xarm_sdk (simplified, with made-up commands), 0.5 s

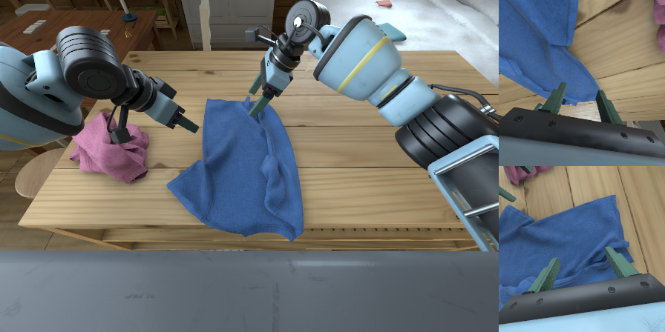R 625 -11 919, 0 49 -87, 100 0 0, 85. L 532 161 931, 36 -30 -88, 64 77 0, 56. Base. Head 0 58. Camera 193 0 1266, 53 0 -85, 0 -100 0
right.set_servo_cartesian([624.6, -11.2, 919.2, -179.8, -29.6, 90.0])
right.set_gripper_position(660)
left.set_servo_cartesian([532.0, 161.0, 930.8, -179.9, 27.9, 140.4])
left.set_gripper_position(430)
base.move(0.0, 0.0, 0.0)
head.move(0.1, 58.0)

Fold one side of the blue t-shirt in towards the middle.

right.set_servo_cartesian([642.4, -30.6, 914.0, -179.8, -29.5, 80.5])
right.set_gripper_position(558)
left.set_servo_cartesian([532.0, 160.9, 930.9, -179.9, 27.9, 140.4])
base.move(0.0, 0.1, 0.0)
